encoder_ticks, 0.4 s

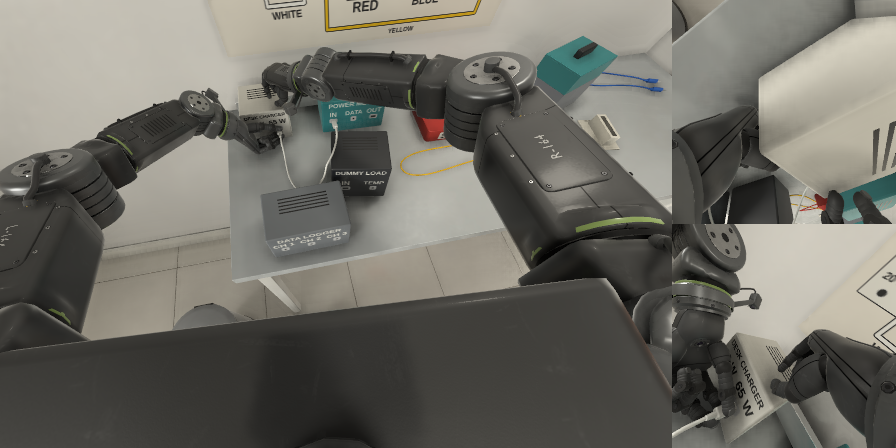R joints 82 9 -104 57 74 -13 20, 684 78 111, 28 28 -92, 66 64 40, 5, tips 13 27 103, 13 53 106, 6 37 63, -8 34 56, -18 33 50. L joints 69 26 -92 48 136 -52 105, 645 81 43, 27 -96 -9, 14 -6 99, 2, tips 12 -33 105, 21 -47 105, 3 -48 106, -8 -34 53, -18 -33 48. Torso joints 730. Base. Head -7 64. Camera 112 -7 559, 43 -5 -90, -12 -99 0
2983,2153,859,2701,2885,1901,2278,5,13,27,103,13,53,106,6,37,63,-8,34,56,-18,33,50,2832,2347,1000,2592,3592,1461,3238,2,12,-33,105,21,-47,105,3,-48,106,-8,-34,53,-18,-33,48,730,0,0,2048,1970,2779

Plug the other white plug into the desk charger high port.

2971,2142,851,2679,2912,1912,2250,29,14,3,106,12,53,105,5,37,63,-8,34,56,-18,33,50,2830,2339,1003,2575,3594,1453,3231,0,16,-61,90,17,-34,99,4,-32,98,-8,-34,50,-17,-33,45,729,0,0,2048,1970,2779
